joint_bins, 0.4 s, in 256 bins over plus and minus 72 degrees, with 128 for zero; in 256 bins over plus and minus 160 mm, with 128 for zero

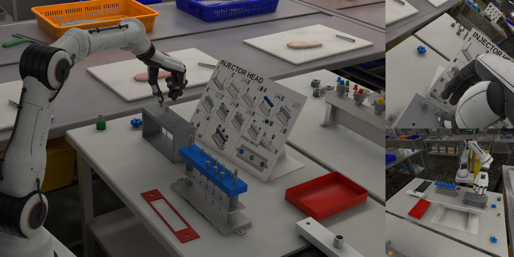R joints -23 19 81 -44 55 32, 736 215 1027, 7 -1 -100, 98 -18 7, 24, tips 21 44 177, 33 89 178, 9 89 178, -14 57 93, -31 55 84. Torso joints 401. Base. Camera -425 -1088 1811, 62 63 -46, 72 -69 4

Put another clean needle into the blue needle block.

128 128 129 128 127 129 44 128 128 128 128 128 128 128 128 128 128 128 128 128 128 128 128 128 128 128
